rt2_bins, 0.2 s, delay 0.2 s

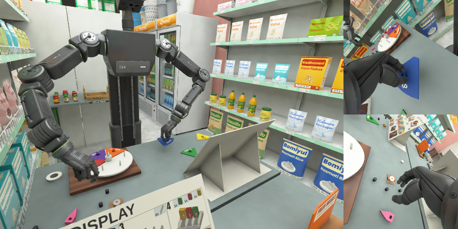R 521 -320 123, 1 0 -100, 49 87 0, 31, tips 12 17 105, 20 61 106, 5 61 106, -8 34 56, -18 33 50. L 293 126 73, 0 2 -100, -5 100 2, 10, tips 13 -27 105, 20 -50 106, 5 -50 105, -8 -36 49, -18 -35 44. Base. Camera 1103 -332 540, -81 49 -32, 51 86 3

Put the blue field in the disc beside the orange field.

0 128 128 128 128 128 128 155 128 128 128 128 128 128 128 128 128 128 128 128 128 128 128 131 93 135 129 128 163 255 128 128 128 128 128 128 128 128 128 128 128 128 128 128 128 128 128 128
